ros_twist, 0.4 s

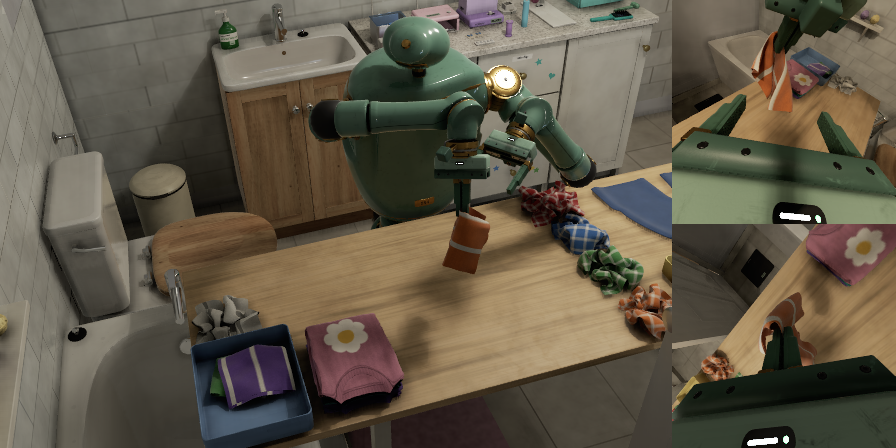R 586 -77 321, 42 -14 -90, -55 -82 -14, 2. L 486 34 310, 51 -75 -42, -83 -56 -1, 100. Base. Camera 1690 -587 1243, -77 16 -62, 26 96 -7

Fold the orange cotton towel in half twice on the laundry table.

right_twist: {linear: {x: 0.001, y: -0.002, z: 0.001}, angular: {x: 0.01, y: 0.02, z: 0.00}}
right_gripper: {position: 0.004}
left_twist: {linear: {x: 0.103, y: 0.024, z: 0.030}, angular: {x: 0.14, y: 0.10, z: -0.42}}
left_gripper: {position: 0.100}
cmd_vel: {linear: {x: 0.000, y: 0.000}, angular: {z: 0.000}}
